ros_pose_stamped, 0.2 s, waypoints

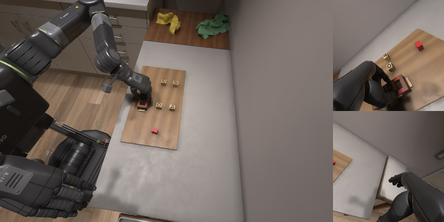R 421 -62 251, 0 0 -100, 100 0 0, 96, tips 15 -12 123, 21 106 124, 4 106 125, -13 107 122, -28 104 102. L 420 318 52, 0 1 -100, -98 -20 -1, 9, tips 15 -29 124, 16 -63 125, 7 -45 63, -10 -43 56, -22 -42 50. Camera 636 -21 638, -14 46 -87, 95 33 2
right_pose: {position: {x: 0.4210, y: -0.0620, z: 0.2514}, orientation: {x: -0.707, y: -0.707, z: 0.001, w: 0.000}}
right_gripper: {position: 0.0960}
right_thumb: {thumb_x: 0.0150, thumb_y: -0.0119, thumb_z: 0.1231}
right_index: {index_x: 0.0211, index_y: 0.1056, index_z: 0.1242}
right_middle: {middle_x: 0.0039, middle_y: 0.1062, middle_z: 0.1253}
right_ring: {ring_x: -0.0125, ring_y: 0.1067, ring_z: 0.1216}
right_little: {little_x: -0.0282, little_y: 0.1044, little_z: 0.1022}
left_pose: {position: {x: 0.4201, y: 0.3182, z: 0.0522}, orientation: {x: -0.773, y: 0.634, z: 0.002, w: 0.006}}
left_gripper: {position: 0.0093}
left_thumb: {thumb_x: 0.0151, thumb_y: -0.0295, thumb_z: 0.1242}
left_index: {index_x: 0.0156, index_y: -0.0627, index_z: 0.1250}
left_middle: {middle_x: 0.0068, middle_y: -0.0449, middle_z: 0.0626}
left_ring: {ring_x: -0.0105, ring_y: -0.0433, ring_z: 0.0557}
left_little: {little_x: -0.0221, little_y: -0.0422, little_z: 0.0504}

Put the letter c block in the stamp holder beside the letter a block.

right_pose: {position: {x: 0.4211, y: -0.0621, z: 0.2516}, orientation: {x: -0.707, y: -0.707, z: 0.001, w: 0.000}}
left_pose: {position: {x: 0.4201, y: 0.3183, z: 0.0522}, orientation: {x: -0.774, y: 0.633, z: 0.002, w: 0.006}}
left_gripper: {position: 0.0084}
left_thumb: {thumb_x: 0.0146, thumb_y: -0.0289, thumb_z: 0.1242}
left_index: {index_x: 0.0155, index_y: -0.0628, index_z: 0.1250}
left_middle: {middle_x: 0.0068, middle_y: -0.0449, middle_z: 0.0625}
left_ring: {ring_x: -0.0102, ring_y: -0.0427, ring_z: 0.0559}
left_little: {little_x: -0.0216, little_y: -0.0418, little_z: 0.0510}
